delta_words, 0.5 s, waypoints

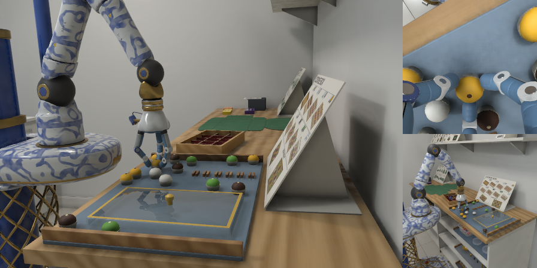R -139 268 992, 0 100 0, 93 0 36, 28, tips 0 -22 146, 18 11 146, -20 11 146. Base. Camera 307, -1 19 98, 100 4 0

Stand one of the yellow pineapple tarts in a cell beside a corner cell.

R left 1 up 21 away 1 tipaway 0 close 15t500504498i495497498m505497498 B500500500
